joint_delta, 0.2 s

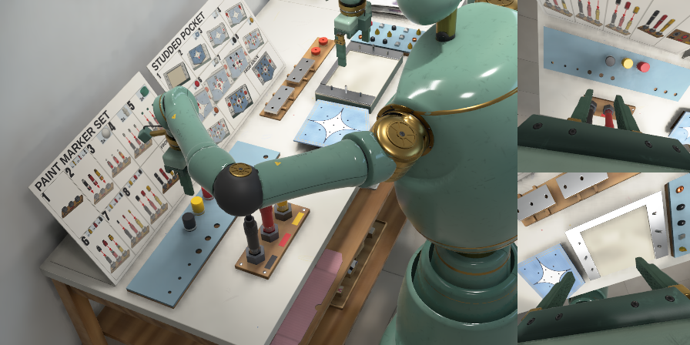R joints 103 54 -91 115 126 -110 96, 466 -242 144, 0 0 -100, 0 -100 0, 110. L joints 129 65 -117 100 134 -105 75, 494 385 186, -1 0 -100, 17 -99 0, 39. Torso joints 251. Base. Camera -441 1212 1379, 48 -54 -69, -81 -58 -11

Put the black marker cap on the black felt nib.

L441446516409474547442500 B500500500
